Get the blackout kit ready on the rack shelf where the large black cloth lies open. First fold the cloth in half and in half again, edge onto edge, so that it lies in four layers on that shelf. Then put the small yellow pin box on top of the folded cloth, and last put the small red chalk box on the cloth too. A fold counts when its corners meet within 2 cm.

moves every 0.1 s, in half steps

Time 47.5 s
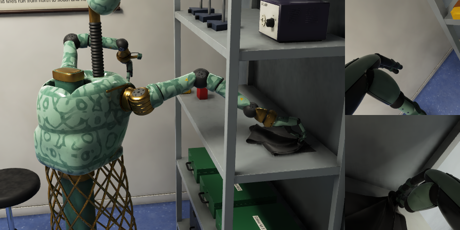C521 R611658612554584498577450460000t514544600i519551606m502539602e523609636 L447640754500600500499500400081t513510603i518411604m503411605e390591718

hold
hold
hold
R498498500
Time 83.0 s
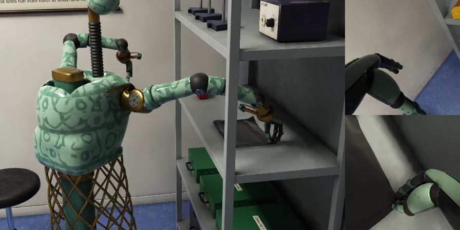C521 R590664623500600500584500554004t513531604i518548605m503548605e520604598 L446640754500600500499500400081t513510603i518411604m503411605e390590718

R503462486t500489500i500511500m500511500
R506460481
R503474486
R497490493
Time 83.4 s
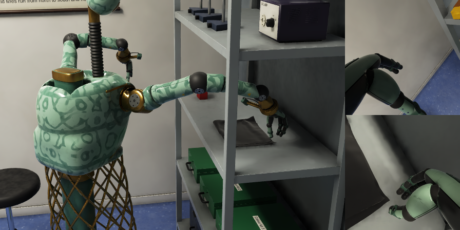C521 R591657620500600500584500554025t513521604i518558605m503558605e520603598 L446640754500600500499500400081t513510603i518411604m503411605e390590718

hold
hold
R488496545t500497500i500502500m500502500
R483490586t500496500i500504500m500504500
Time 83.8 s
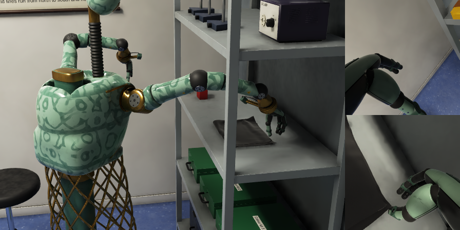C521 R591657627500600500584500554028t513519604i518560605m503560605e520601600 L446640754500600500499500400081t513510603i518411604m503411605e390590718

R479488604
R479488606t500496500i500503500m500503500
R479488604i500502500m500502500
R480490600502502498500t500496500i500503500m500503500
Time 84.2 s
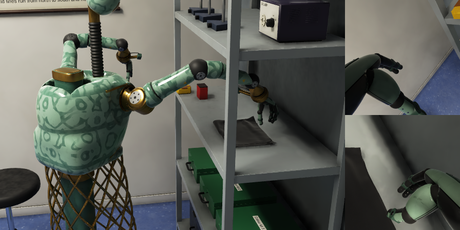C521 R587655650500600499584500554036t513515604i518563605m503563605e520596614 L446641754500600500499500400081t513510603i518411604m503411605e390590718

R481492596502504498500
R484492591502506500500t500497500i500503500m500503500
R485494585502510500500
R487496579500512498500t500498500i500502500m500502500
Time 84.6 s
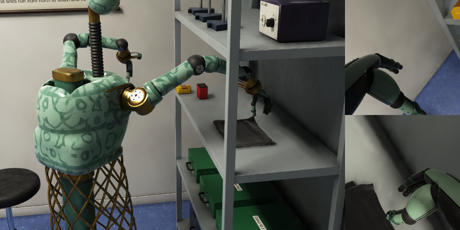C521 R585654670500600499588500548042t513512604i518566605m503567605e518596630 L446640754500600500499500400081t513510603i518411604m503411605e390590717

R488498575500514498500
R489498569502514500500
R491498541502508500500
R494498511
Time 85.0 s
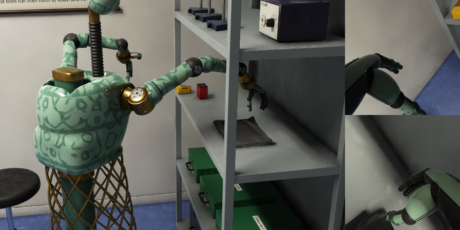C521 R584654682500600500591500541044t513511604i518567605m503567605e516601642 L446641755500600500499500400081t513510603i518411604m503411605e390590717

R495498497
hold
hold
hold
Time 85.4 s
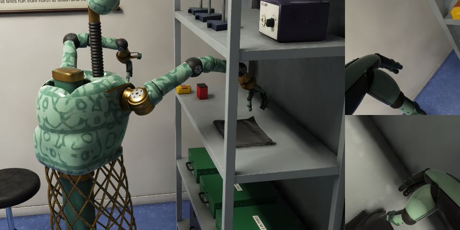C521 R584654682500600500591500541044t513511604i518567605m503567605e516601642 L446640754500600500499500400081t513510603i518411604m503411605e390590717

R491504496500486500500t500503500i500498500m501499500
R485508493500472500500t501511499i500494500m501497500
R482510488500466498500t500503500i500498500m500499500
R482510488500464498500t501514498i500491499m500494499
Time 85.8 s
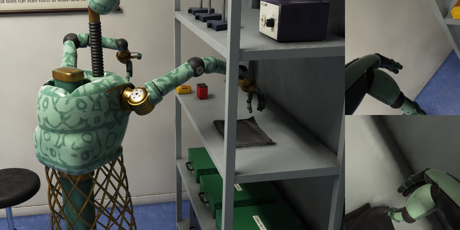C521 R582656681501600500581500559035t513517604i518564605m504566605e518599637 L446640754500600500499500400081t513510603i518411604m503411605e390590717

R482510490500464500500t499500500i500497500m500497500
R483510492500466500500t500505499i500495499
R487514493500474500500t501515496i500489498m500494499
R491522496500484500500t500499500i500500501m500499500
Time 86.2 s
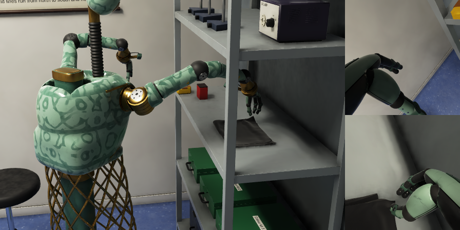C521 R580659679500600500566500575016t514528602i518554604m504560605e521601631 L446640754500600500499500400081t513510603i518411604m503411605e390590717

R493528496500492500500t500504500i500497500m500497500
R493528496t499491502i500505501
R492518498
hold
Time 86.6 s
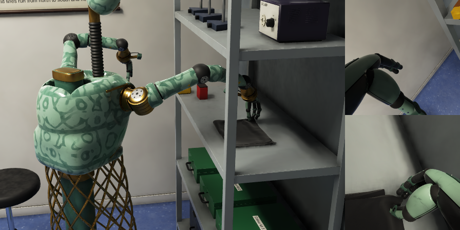C521 R580664679500600500564500577024t513522604i518558605m504559605e522604630 L446640754500600500499500400081t513510603i518411604m503411605e390590717

hold
Rt500503500i500497500m500496500
Ri500496500
Ri500496500m500496500
Rt500503500i500496500m500496500
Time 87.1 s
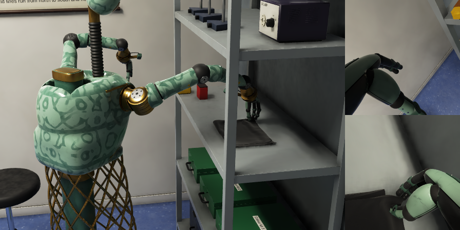C521 R579664679500600500564500577019t513524604i518555605m504555605e522604630 L446640754500600500499500400081t513510603i518411604m503411605e390590717

Ri500496500m500496500
Rt500503500i500496500m500496500
Ri500495500m500495500
Rt500503500i500495500m500495500
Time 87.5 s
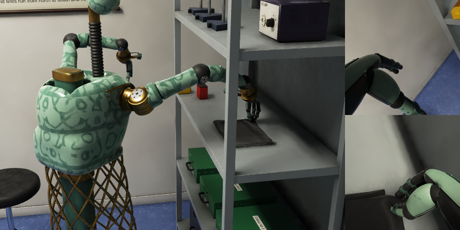C521 R579664679500600500564500577011t513526604i518550605m504550605e522604630 L446640754500600500499500400081t513510603i518411604m503411605e390590717

Rt500503500i500495500m500495500
Rt500503500i500495500m500495500
Rt500503500i500495500m500495500
Rt500503500i500495499m500495500
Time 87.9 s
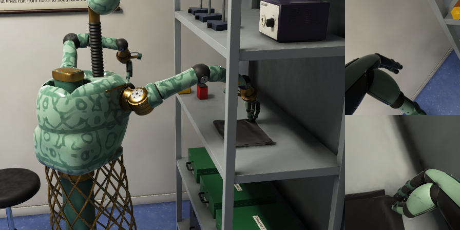C521 R579664679500600500564500577002t513530604i518544606m504544605e522604630 L446640754500600500499500400081t513510603i518411604m503411605e390590717

Rt500503501i500494499m500495500
Rt500504501m500495500
Rt500506500
Rt500509499
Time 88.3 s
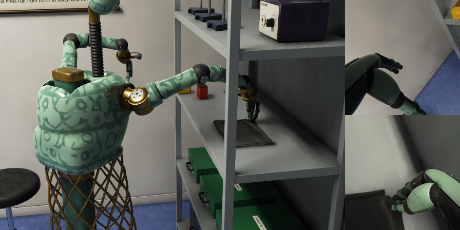C521 R579664679500600500564500577000t513529606i518542605m503541607e522604630 L446640754500600500499500400081t513510603i518411604m503411605e390590717

Rt502520492i498489495m501492495
Rt504535482i496478489m501486492
Rt507544470i495471481m501483488
hold
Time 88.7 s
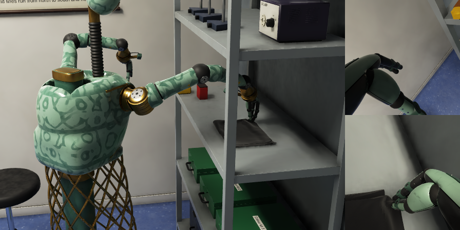C521 R579664679500600500564500577000t512533605i518541605m504538606e522604630 L446640754500600500499500400081t513510603i518411604m503411605e390590717

Rt507542471
R489498502i495472482m502485490
R482498506m502486491
R479496510t507541472
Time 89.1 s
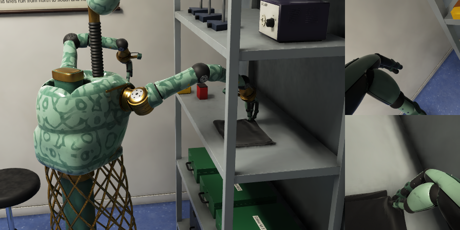C521 R578664680500600500564500577000t512534605i519541605m503537605e522603630 L447640754500600500499500400081t513510603i518411604m503411605e390590717

R477494509
R478494507
R478496505
R485498503
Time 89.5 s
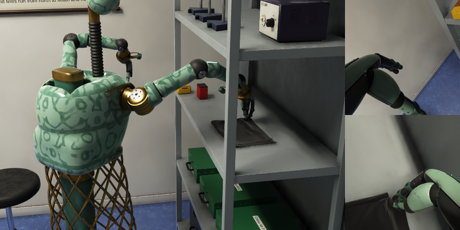C521 R574663682500600500564500577000t513534605i518542605m503537605e520599631 L446640754500600500499500400081t513510603i518411604m503411605e390590717

hold
hold
R502500500
R508502502
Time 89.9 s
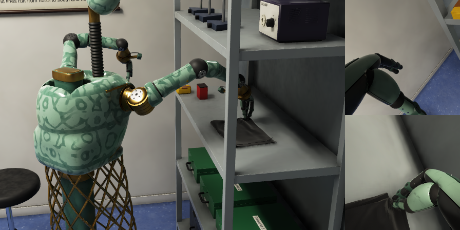C521 R574663683500600500564500577000t513534605i518542605m503537605e520600631 L446640754500600500499500400081t513510603i518411604m503411605e390590717

R510502502
R510502502m502487491
R505500503500500500500t505532481i497479488m501493494
R502500502t502515494i498492496m500501498
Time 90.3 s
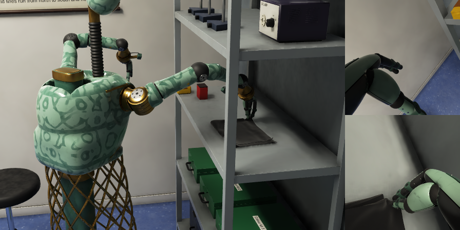C521 R577664684500600500564500577000t513534605i518542605m503537605e521603633 L446640754500600500499500400081t513510603i518411604m503411605e390590717

R499498504t500494500i499509500m500513500
R499498504t500498500i500503499m500508500
R499496504t501488500i500511499m501515500
R499488504t500494500i500505499m500506500
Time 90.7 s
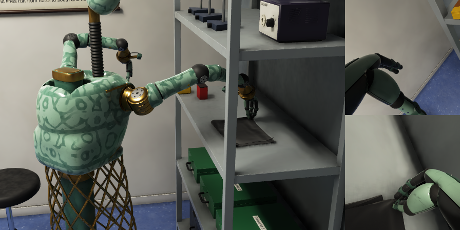C521 R578664685500600500564500577005t513531604i518548605m504548605e522605634 L446640754500600500499500400081t513510603i518411604m503411605e390590717

R498476502t500489500i500511500m500511500
R494468499t500496500i500504501m500503501
R484468497t500492500i500508501m500508501
R473472492500504500500t500496500i500503500m500503500
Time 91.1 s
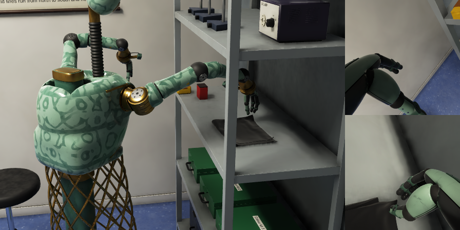C521 R578658685500600500564500577023t513522604i518558605m504557605e520602634 L446640754500600500499500400081t513510603i518411604m503411605e390590717

R455482488500508500500t500491500i500508500m500508500
R442492485500512500500t500497500i500502500m500502500
R434494483500514500500t500491500i500508500m500508500
R434496483500514502500t500497500i500503500m500503500
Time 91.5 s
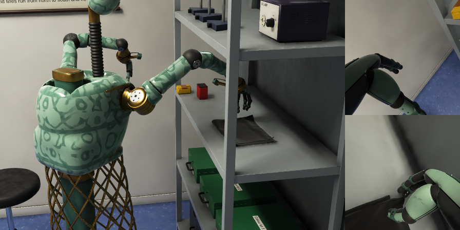C521 R567655682501600500570499571036t512515604i518564605m503563605e513589631 L446640754500600500499500400081t513510603i518411604m503411605e390590717

R434498483500512502500t500491500i500509500m500509500
R438498484500512502500i500507500m500507500
R461498489498508502500
hold
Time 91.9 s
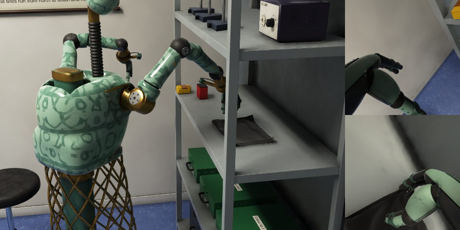C521 R556655680500600500576500565053t512507604i518572605m503572605e504581632 L446640754500600500499500400081t513510603i518411604m503411605e390590717

hold
hold
hold
R497500497
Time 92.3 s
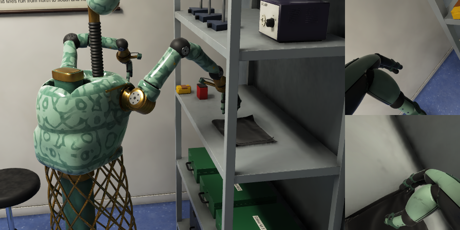C521 R556655680500600500576501565054t512506604i518573605m503573605e504581633 L446641754500600500499500400081t513510603i518411604m503411605e390590717

R496508499502498502500t501504500i500499500m500499500
R497522505504494509500t501509500i500495500m500497500
R500530510505492513500t500503500i500499500m500499500
R500532508505494513500t500512499i500492500m500495500
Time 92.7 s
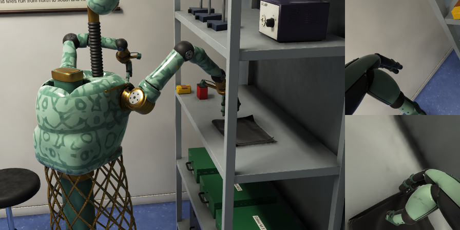C521 R556659681493600502573504568046t513512604i518570605m503571605e509585631 L446640754500600500499500400081t513510603i518411604m503411605e390590717

R499528504504496509500t500498500i500499500m500498500
R498520500
R496516499
R496516499500500500500
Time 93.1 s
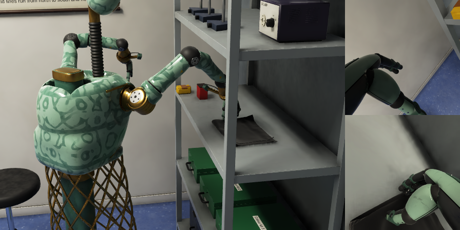C521 R556664682489599503572506569045t513511604i518569605m503569605e513588630 L446640754500600500499500400081t513510603i518411604m503411605e390590717

R496512499
hold
R497502497500502500500t500497500i500502500m500502500
R495502497500506500500m500503500
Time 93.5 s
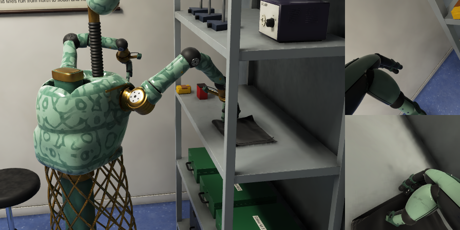C521 R556666682489599503572506569047t513510604i518569605m503569605e513589631 L446640754500600500499500400081t513510603i518411604m503411605e390590717

R493500496500508498500t500495500i500504500m500506500
R493500496500508498500
R492500498500508500500t500495500i500505500m500507500
R493500496500508500500t500497500m500506500
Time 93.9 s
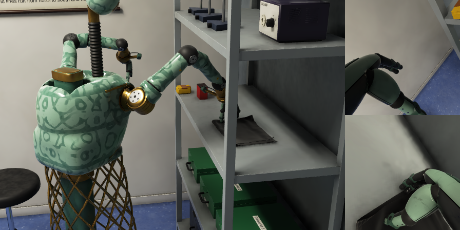C521 R555666682490599504576505564056t513505604i518573605m503575605e511587633 L446640754500600500499500400081t513510603i518411604m503411605e390590717

R493502496500506498500t500496500i500504500m500507500
R493502496502506498500t500497500i500503500m500506500
R493500496502506500500t500495500i500504500m500507500
R495500497500506500500
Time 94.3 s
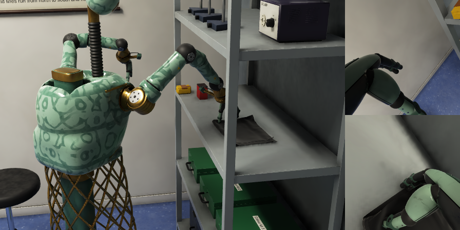C521 R554666681491599506580503560066t513501605i518578606m503582605e510586634 L446640754500600500499500400081t513510603i518411604m503411605e390590717

R494502499500506500500t500495500i500504500m500506500
R492500498500504500500t500497500
R493500496500504500500
Rm500501501
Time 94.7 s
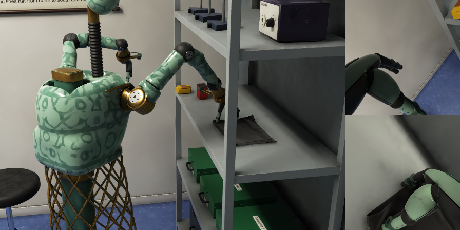C521 R553666681492599506582503557076t512496605i518582606m504587605e508585635 L446640754500600500499500400081t513510603i518411604m503411605e390590717

R498500500500500500500m500499501
Rt500501500m500500501
R498502498t500507501i500496501m500497500
Rt501513501i499492501m500495500
Rt501515501i499491501m500494500
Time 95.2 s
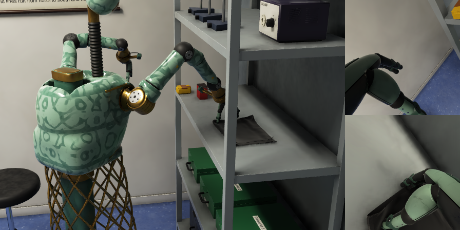C521 R553666681492599506582503557067t513502605i518578606m504585605e508585635 L446640754500600500499500400081t513510603i518411604m503411605e390590717

hold
Rt500504499m500496500
Rt500499499i500500499m500496500
Ri501500499m500496500
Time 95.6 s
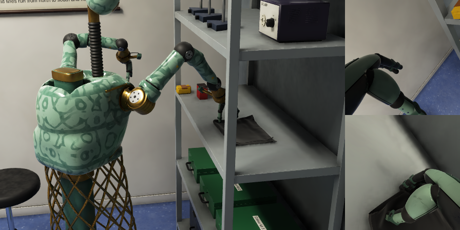C521 R553666681492599506582503557053t513511605i517572607m504581605e508585635 L446640754500600500499500400081t513510603i518411604m503411605e390590717

Rt499500500i501498499m500495500
Rm500495500
hold
Ri500499500m500497501
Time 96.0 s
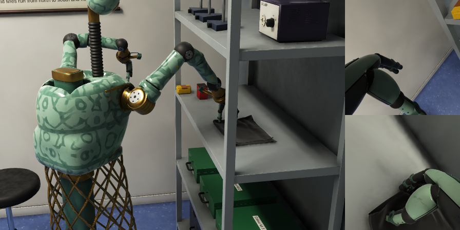C521 R553666681492599506582503557050t513511605i518570606m504576605e508585635 L446640754500600500499500400081t513510603i518411604m503411605e390590717

Ri500499500
hold
Rt500499500m500498500
hold
Rt500496500i500503500m500501500
Rt500489500i500510500m500506500
Rt500485500i500513500m500509500
Ri500511499m500509500
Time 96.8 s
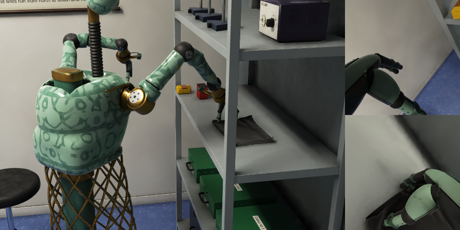C521 R553666681492599506582503557066t512501605i518579606m504579605e508585635 L446640754500600500499500400081t513510603i518411604m503411605e390590717

Ri500505500m500507500
Rm500505500
R498500500
R498498500m499503500
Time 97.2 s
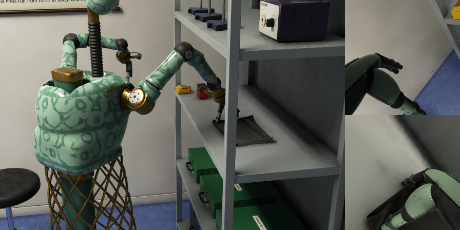C521 R553666681492599506582503557078t513495605i518584606m504586605e508585636 L446640754500600500499500400081t513510603i518411604m503411605e390590717

R498488498
R498476498t500502500i500499500m500499500
R498472498500498498500t500509502i499495501m500495501
R500472500499496496500t500517503i499490502m500492501
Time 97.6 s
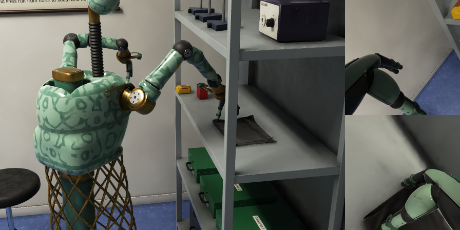C521 R553662681492600506582503558074t513497605i518582606m503585605e506583634 L446640754500600500499500400081t513510603i518411604m503411605e390590717

R513470505492490490500t500500499i500499499m500497500
R523470509489484485500t500504500i500498500m500498500
R517482508492488490500t501519499i500488501m500493500
Rt500495499i500502500m500499500
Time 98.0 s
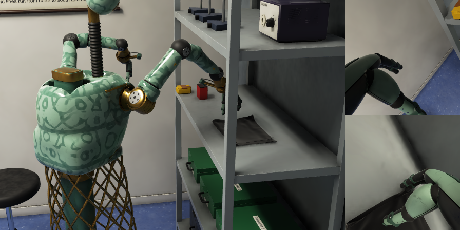C521 R557657683499600500576501565057t513508607i517576607m503580606e505583635 L446640754500600500499500400081t513510603i518411604m503411605e390590717

Rt500507500i500494500m500495500
Rt500485498i500509498m500504500
Rt500498499i500503499m500499499
Rt500489498i500507498m500504499
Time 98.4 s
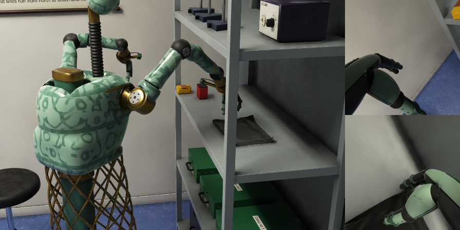C521 R557657683500600500576501565061t513504606i517577606m503579606e505583635 L446640754500600500499500400081t513510603i518411604m503411605e390590717

R498500498
R500500498
Rm500501500
hold
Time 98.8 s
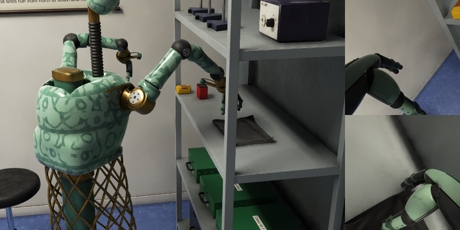C521 R557657683500600500576501565070t513498604i517581605m503581605e506583635 L446640754500600500499500400081t513510603i518411604m503411605e390590717

hold
R491504502501494506500t500504501i500496501m500498501
R487510505501490513500t501516501i500489501m500494500
R486512507502490517500t500504500i500494500m500495500
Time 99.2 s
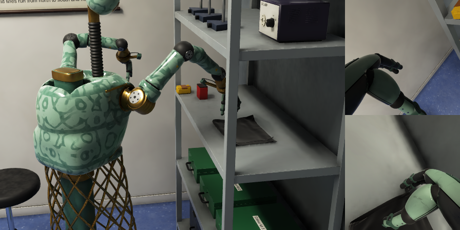C521 R555658684493600500573505568057t513506606i517574606m503577605e508584634 L446640754500600500499500400081t513510603i518411604m503411605e390590717

R486512507502490517500t500504499m500495500
R489512502502492511500i500498499m500495500
R494514499501496504500t500502499i500496500m500495500
R495514497t500502500i500498500m500499500
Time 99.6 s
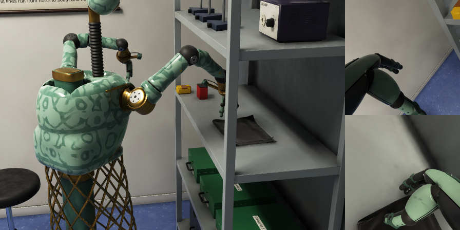C521 R554661685486599501569509571052t513507604i517570605m503572605e512588632 L446640754500600500499500400081t513510603i518411604m503411605e390590717

R497516495t500513500i500492500m500496500
R497516493t500502500i500499500m500498500
R499514494t500499500i500501500
R499512494
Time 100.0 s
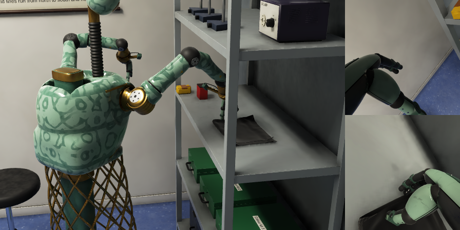C521 R554665684486599501569509571046t513511604i517569605m503570605e513589632 L446640754500600500499500400081t513510603i518411604m503411605e390590717

R497512493t500495500i500504500m500502500
R495508493500504500500
R493502494502508498500t500496500i500504500m500504500
R493502496502508498500
